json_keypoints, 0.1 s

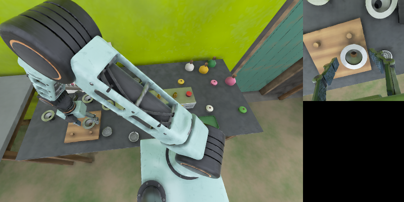R 256 465 871, 0 0 -100, 3 -100 0, 88. Base. Head -4 60. Camera -14 130 1530, 50 -4 -87, -8 -100 0
{"arm": {"points": [256.6, 465.1, 991.1, 254.5, 518.7, 871.0, 257.7, 410.8, 871.3]}, "base": [0.0, 0.0, 0.000], "head": [-0.078, 1.050]}

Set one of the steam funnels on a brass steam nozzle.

{"arm": {"points": [256.7, 465.0, 985.8, 255.1, 508.4, 865.8, 257.7, 421.5, 865.8]}}
